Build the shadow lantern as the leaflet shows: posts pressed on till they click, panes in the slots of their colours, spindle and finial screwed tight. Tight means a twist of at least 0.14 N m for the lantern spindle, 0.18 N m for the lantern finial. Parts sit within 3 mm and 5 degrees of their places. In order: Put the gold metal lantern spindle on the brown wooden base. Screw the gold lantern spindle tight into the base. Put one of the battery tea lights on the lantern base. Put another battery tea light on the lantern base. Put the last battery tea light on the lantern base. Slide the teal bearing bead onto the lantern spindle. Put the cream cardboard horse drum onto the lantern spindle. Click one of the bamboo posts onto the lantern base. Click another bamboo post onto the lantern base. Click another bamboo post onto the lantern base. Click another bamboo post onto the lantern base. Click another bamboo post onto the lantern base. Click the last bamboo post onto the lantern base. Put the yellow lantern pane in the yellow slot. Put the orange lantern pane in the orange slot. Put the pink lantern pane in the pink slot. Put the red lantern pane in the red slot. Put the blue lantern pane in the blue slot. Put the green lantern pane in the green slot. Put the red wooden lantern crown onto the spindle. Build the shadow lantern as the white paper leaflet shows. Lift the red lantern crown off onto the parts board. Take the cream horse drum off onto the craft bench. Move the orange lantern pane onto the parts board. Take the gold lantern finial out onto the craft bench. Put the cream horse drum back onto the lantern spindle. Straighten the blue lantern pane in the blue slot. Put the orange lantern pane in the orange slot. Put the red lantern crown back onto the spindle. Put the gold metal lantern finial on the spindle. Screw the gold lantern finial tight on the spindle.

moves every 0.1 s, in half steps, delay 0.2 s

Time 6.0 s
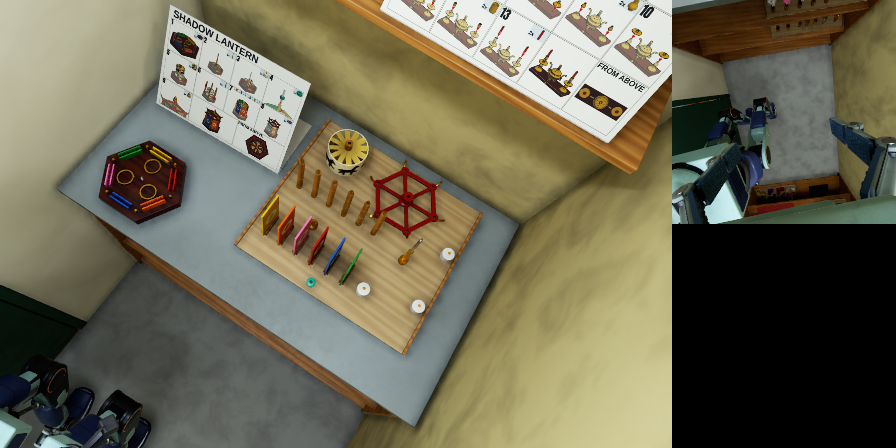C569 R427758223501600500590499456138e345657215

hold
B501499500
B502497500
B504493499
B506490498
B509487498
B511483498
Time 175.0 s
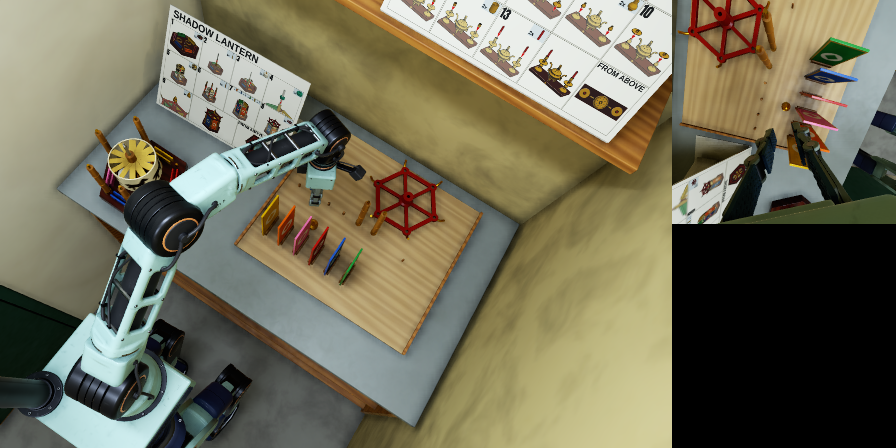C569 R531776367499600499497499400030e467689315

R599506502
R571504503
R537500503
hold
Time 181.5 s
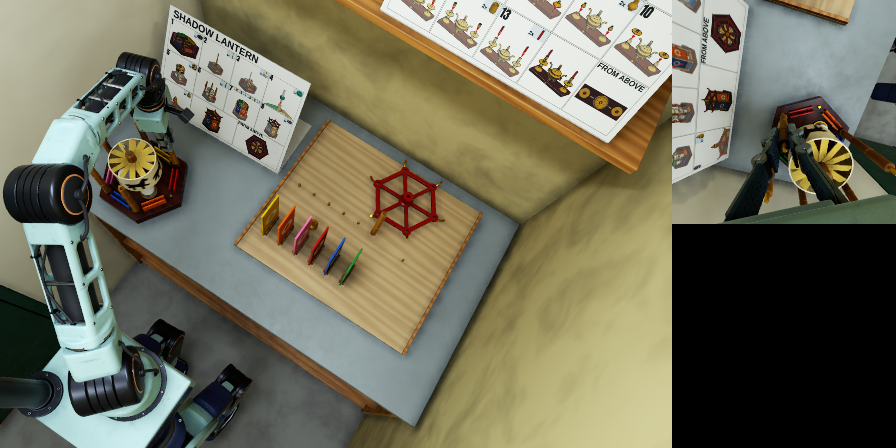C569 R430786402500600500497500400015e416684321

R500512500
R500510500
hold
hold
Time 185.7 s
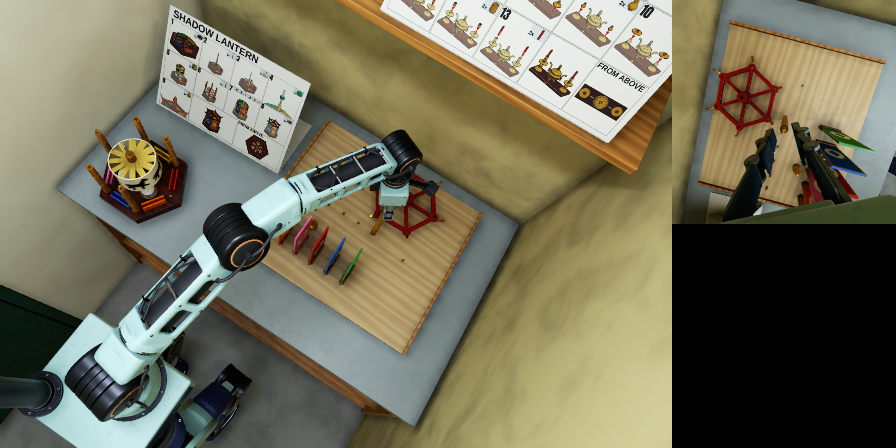C569 R568777361513599500496500400030e485705314

hold
R502518499
R503538500499500498500
R501554502
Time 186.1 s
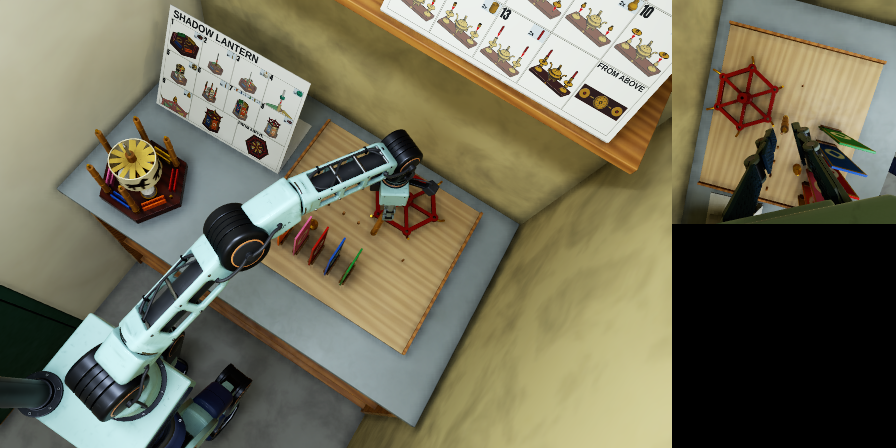C569 R568778361514599500496500400030e485705314

R500556500
R499552498
R500540500
R498522501
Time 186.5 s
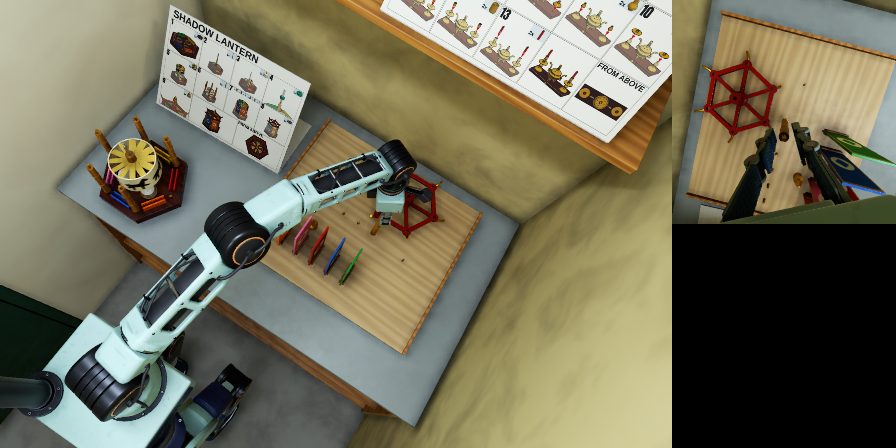C569 R569790361514599499496499400030e485708316

hold
R500500500
R502500499500500500470
hold
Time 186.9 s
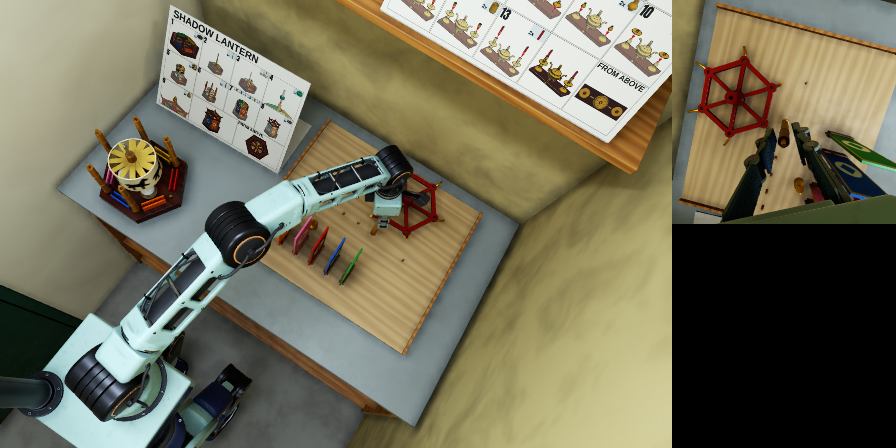C569 R568793361514599499496500400030e485709316

hold
hold
hold
hold
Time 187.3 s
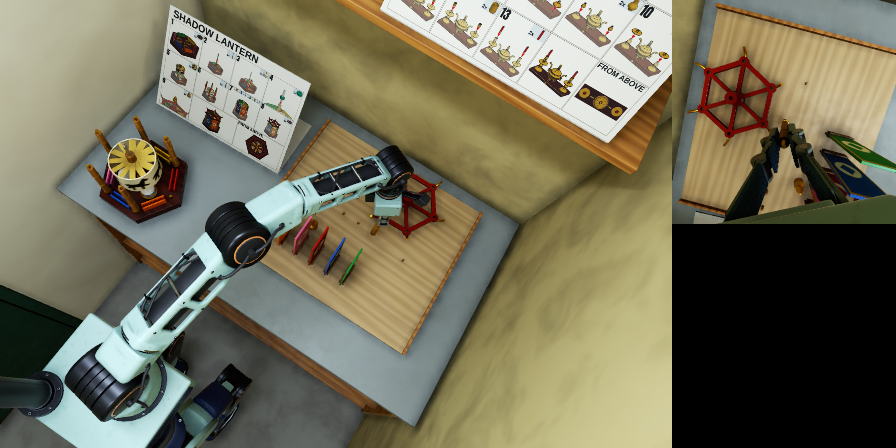C569 R569793361514599499496500400015e485709316

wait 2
R498468501
R493438504
R463434516
R430452529
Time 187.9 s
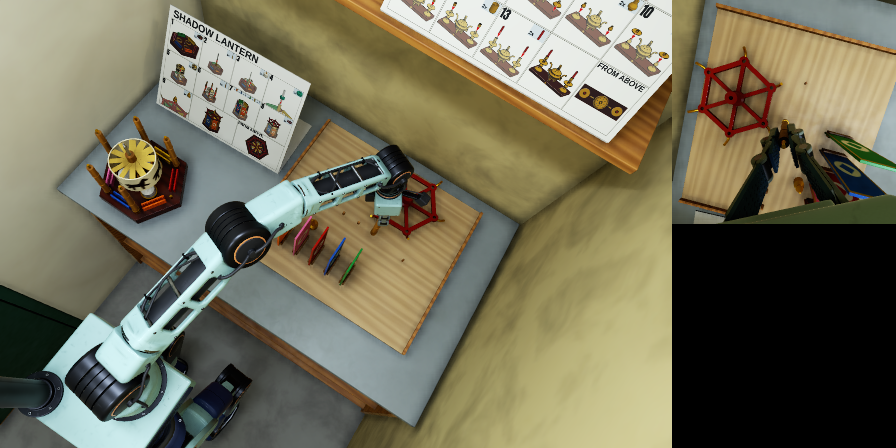C569 R568789361514599499496500400015e484706315

R402474539
R387488544
R380494545e414452516
R380494545e417462513
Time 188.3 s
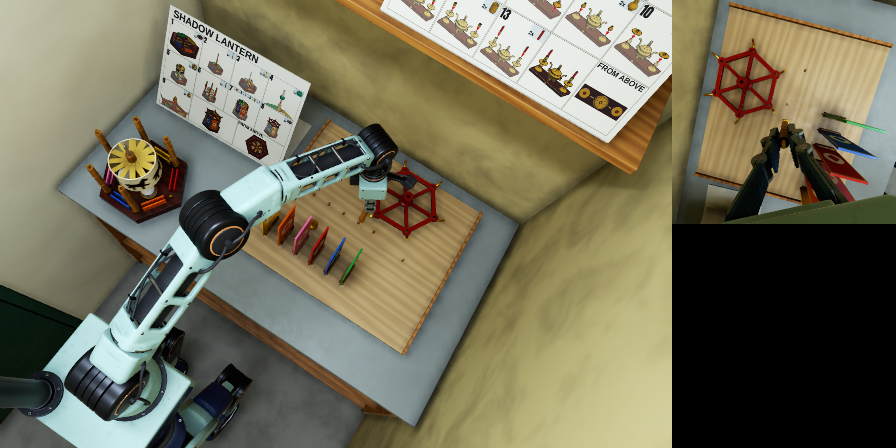C569 R551780368515599500496500400015e469693317

R379494543
R382494538
R381494533
R377494529
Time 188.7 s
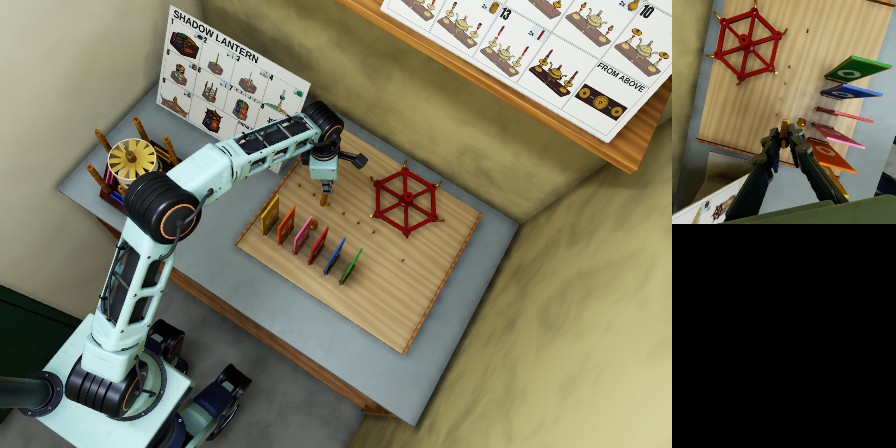C569 R524779377515599499496500400015e451685319

R379494522
R380494516
R376494509
R376494503
